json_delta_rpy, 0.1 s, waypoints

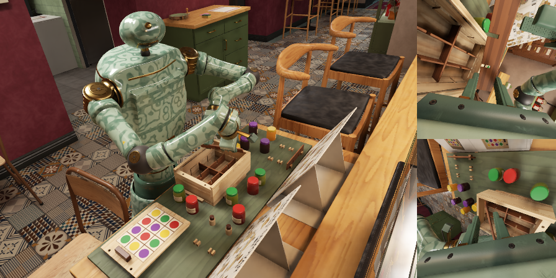R 525 -17 223, -19 54 -82, 28 -77 -57, 30. L 403 -26 185, 28 -77 -57, 20 -54 82, 35. Base. Camera 1014 -724 813, -55 63 -55, 78 62 -7

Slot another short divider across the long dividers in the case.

{"right": {"position": {"x": -0.3, "y": 1.7, "z": -4.3}, "rotation": {"roll": -0.1, "pitch": 0.0, "yaw": -0.2}}, "left": {"position": {"x": 1.2, "y": 0.1, "z": 0.1}, "rotation": {"roll": 0.1, "pitch": 0.2, "yaw": 0.5}, "grip": 0.00}, "base": {"forward": -0.1, "left": -0.1, "turn_left": 0.0}}
